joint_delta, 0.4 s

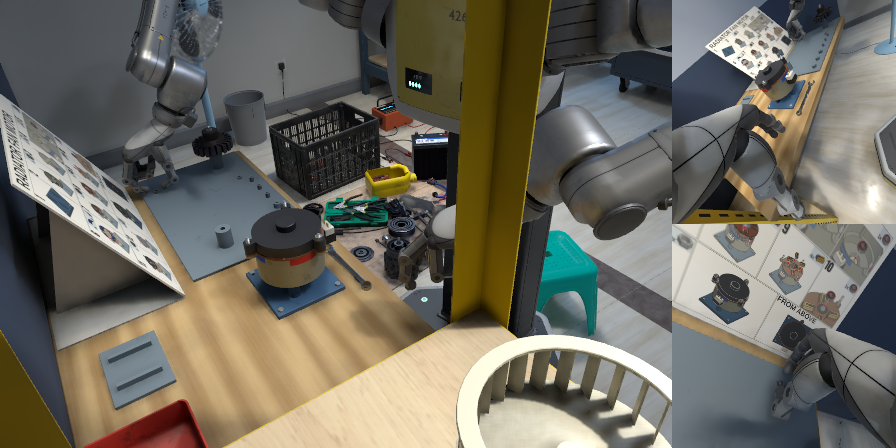R joints 94 88 -114 118 -129 54 -86, 538 -411 9, 0 0 -100, 90 -43 0, 10, tips 17 32 122, 18 70 123, 7 47 80, -11 43 71. L joints 103 97 -126 127 -70 22 152, 428 264 68, 0 0 -100, -56 83 0, 104, tips 9 10 133, 26 -112 134, 7 -112 135, -11 -43 71. Torso joints 660. Base. Camera 901 583 553, -53 -63 -56, -72 69 -8

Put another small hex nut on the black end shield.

R497499500499497499502501t500500500i500500500m500500500r500500500 L500500500500500500500499t500500501i500500500m500499500r500500500 B500500500
